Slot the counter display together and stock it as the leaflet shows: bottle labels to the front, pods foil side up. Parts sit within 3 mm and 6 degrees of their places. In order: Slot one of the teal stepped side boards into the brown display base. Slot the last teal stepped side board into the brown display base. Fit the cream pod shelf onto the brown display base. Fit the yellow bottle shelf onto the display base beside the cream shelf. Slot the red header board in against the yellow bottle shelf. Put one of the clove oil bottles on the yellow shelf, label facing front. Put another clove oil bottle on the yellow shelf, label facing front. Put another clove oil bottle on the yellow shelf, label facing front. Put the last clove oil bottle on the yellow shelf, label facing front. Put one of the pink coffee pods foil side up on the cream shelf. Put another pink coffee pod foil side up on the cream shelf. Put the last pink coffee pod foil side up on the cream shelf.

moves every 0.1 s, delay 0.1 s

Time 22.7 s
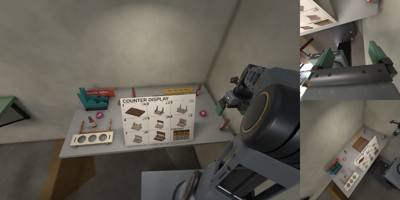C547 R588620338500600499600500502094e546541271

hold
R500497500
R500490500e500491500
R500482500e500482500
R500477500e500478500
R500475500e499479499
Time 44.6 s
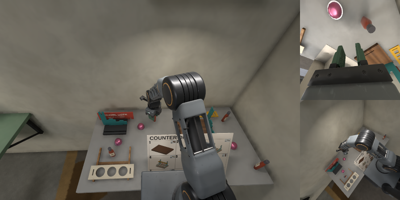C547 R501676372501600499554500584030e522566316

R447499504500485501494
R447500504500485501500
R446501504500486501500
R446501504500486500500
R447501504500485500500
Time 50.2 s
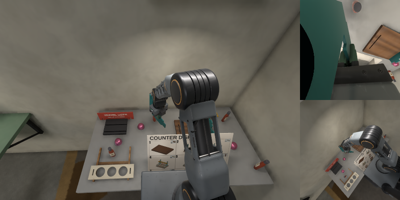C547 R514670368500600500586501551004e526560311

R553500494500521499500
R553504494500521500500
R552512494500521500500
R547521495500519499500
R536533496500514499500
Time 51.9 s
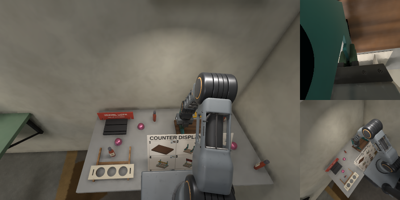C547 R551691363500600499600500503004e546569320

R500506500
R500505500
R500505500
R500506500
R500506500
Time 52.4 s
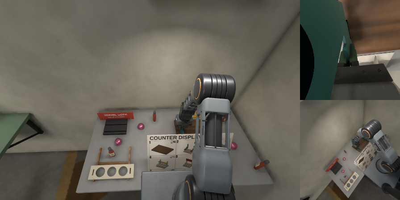C547 R551694363500600499600500503004e547571322

R500505500
R500503500
R500502500
R500502500
R500502500
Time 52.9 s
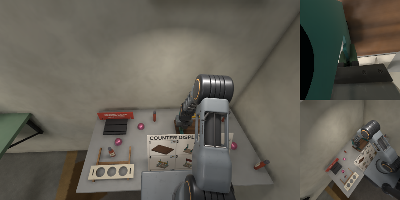C547 R551696363500600499600500503004e547573323

R500503500
R500504500
R500505500
R500505500
R500506500
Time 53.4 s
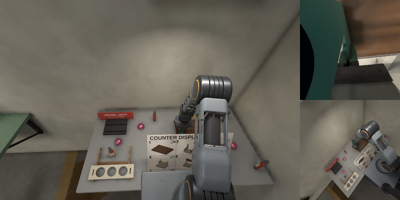C547 R551699363500600499600500503004e547574324

R500505500
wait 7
R500500500500500500521
hold
hold
hold
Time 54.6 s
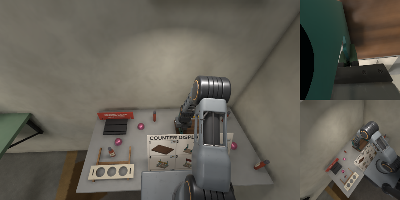C547 R551700363500600499600500503008e547575325

hold
hold
hold
hold
R500489500
R500476500
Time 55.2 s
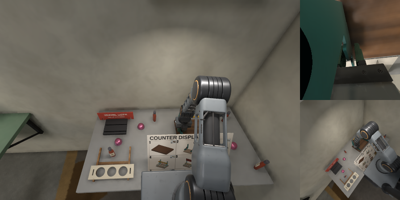C547 R551700363500600499600500503025e547575325

R498463500
R494457501499502500500
R478463502499508500500
R460476501500513500500
R449486500500516500500
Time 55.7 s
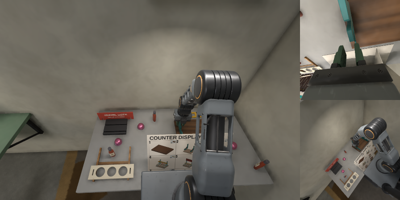C547 R547682363500600499600500498025e543563316

R447492498500518500500
R447495495499518500500
R447496492499518501540
R447496489500518501540
R448495485500519501540
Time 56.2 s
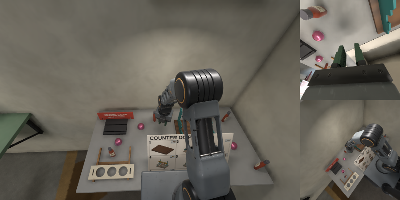C547 R516677361500600499593499463025e529560312

R449495482500518500540
R450496480500518500540
R451496477500518501540
R453496474500518501540
R455495472499518500539
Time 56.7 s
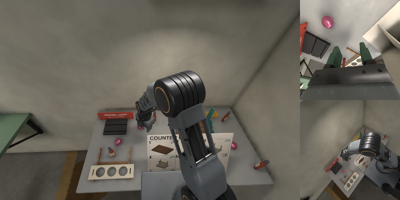C547 R489674350500600499575499434055e516559305

R456495470499518500500
R457496467500518501500
R460496464500518501500
R462495462499518501500
R464495460499518500500
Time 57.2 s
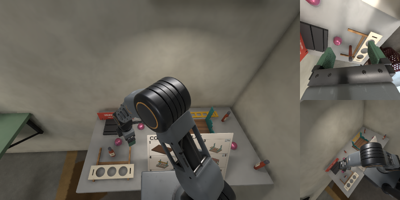C547 R466672333500600499548499412089e505557296

R467495458500518500500
R469496457500518500500
R471501456499518501500
R474508457499517501500
R481524465499513500500
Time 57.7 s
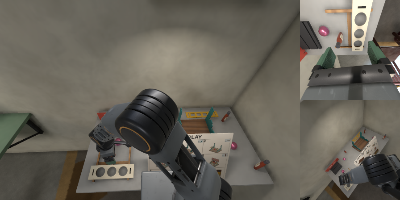C547 R450670312500600499519499402089e497556284

R487539475500509500500
R494549486500506500500
R499549492
R501542497
R502531499
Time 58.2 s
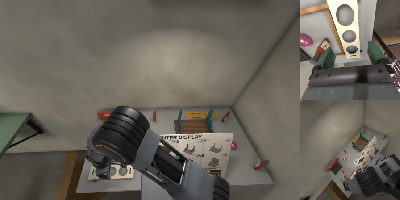C547 R444692299501600499504499400089e484568283

R502516500
R501505501
R500500501
hold
hold
R499512501500501500500
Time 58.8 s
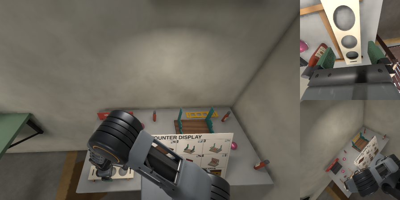C547 R444698299500600499504499400089e480573285

R499523503
R500526503500501500500
R501520501
R501512499
hold
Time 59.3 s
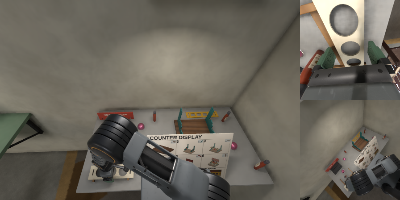C547 R444708300500600499502499400089e475581287

hold
R500499500500500500460
R500500500500500500460
R500500500500500500460
hold
R501500500500500500460
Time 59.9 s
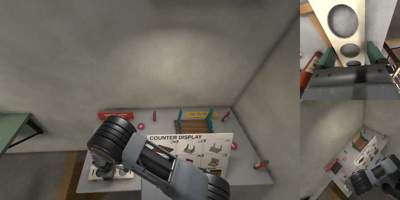C547 R444709300500600499502499400081e475582287

R500500500500500500460
R500500500500500500490
R500500500500500500490
R500500500500500500490
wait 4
R500489500
R501476501
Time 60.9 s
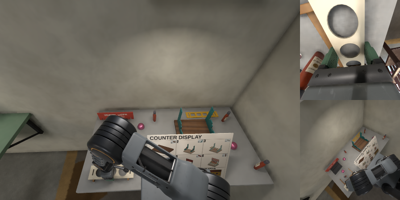C547 R444709300500600499502499400071e475582287

R503463502
R507455503
R509450504
R510448504
R511448504
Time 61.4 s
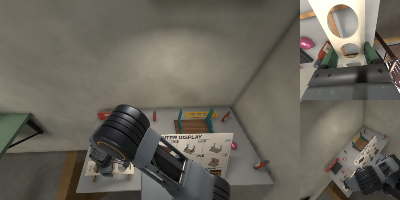C547 R446689301500600499502499400071e485566284

R512448505
R514448506
R516449506
R519451507
R522453508
